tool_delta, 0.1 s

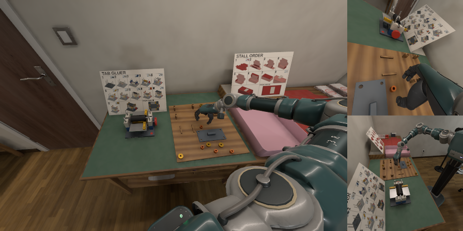R 182 550 468, -1 100 0, -85 -1 53, 51, tips 15 13 124, 24 80 126, 6 80 125, -10 40 66, -21 40 59. Base. Head -30 47. Camera 621, 0 73 68, 100 0 0

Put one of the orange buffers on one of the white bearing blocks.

R503500506500500500492t500506500i500494500m500495500r500500500l500500499 B500500500
